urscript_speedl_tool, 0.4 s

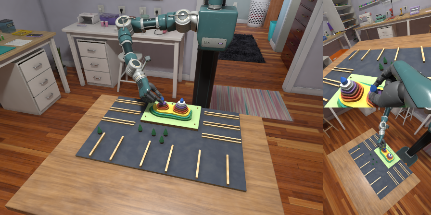R -3 569 822, 77 61 -17, -18 -5 -98, 4, tips 16 34 125, 16 60 127, 7 44 68, -10 41 61, -21 40 55. Camera 667, 0 60 80, 100 0 0

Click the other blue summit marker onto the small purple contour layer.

speedl(in_tool([-0.009, 0.001, 0.006, 0.00, 0.00, 0.00]), a=5)
rq_move(255)
set_thumb([0.000, 0.000, 0.000])
set_index([0.000, 0.000, 0.000])
set_middle([0.000, 0.000, 0.000])
set_ring([0.000, 0.000, 0.000])
set_little([0.000, 0.000, 0.000])
